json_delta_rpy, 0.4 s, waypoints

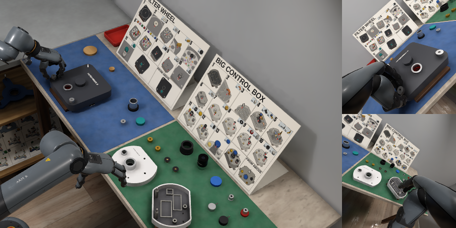R 465 -317 1074, 0 0 -100, 100 0 0, 96, tips 17 -13 122, 29 106 123, 6 107 125, -18 107 121. L 440 329 931, 0 1 -100, -99 -12 0, 29, tips 16 -24 123, 26 -70 125, 6 -69 124, -13 -40 66. Base. Camera 290 -1117 2180, 30 64 -71, 93 -35 8

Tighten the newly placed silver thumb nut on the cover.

{"right": {"position": {"x": 0.1, "y": 0.1, "z": -0.7}}, "left": {"position": {"x": 2.1, "y": -1.1, "z": -1.1}, "rotation": {"roll": -0.3, "pitch": 0.3, "yaw": 15.9}, "thumb": {"thumb_x": 0.1, "thumb_y": -0.4, "thumb_z": 0.0}, "index": {"index_x": 0.2, "index_y": 0.0, "index_z": 0.0}, "middle": {"middle_x": 0.0, "middle_y": -0.1, "middle_z": 0.0}, "ring": {"ring_x": -0.1, "ring_y": -0.3, "ring_z": 0.0}}}
